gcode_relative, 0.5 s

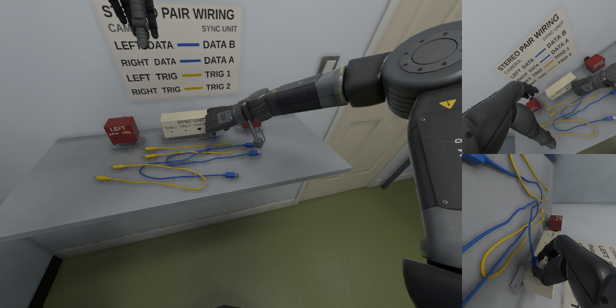R 656 -96 56, 74 9 -67, -11 99 2, 0, tips 15 36 123, 17 58 125, 6 45 63, -11 43 56, -22 42 51. L 503 30 358, 0 0 -100, -100 0 0, 96, tips 15 12 123, 21 -106 124, 4 -106 125, -13 -107 122, -28 -104 102. Base. Camera 129 -23 395, 73 -20 -66, -24 -97 2

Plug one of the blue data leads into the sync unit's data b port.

T1 G91 G1 X0.0 Y0.0 Z0.0 A0.0 B0.0 C0.0 S0.0
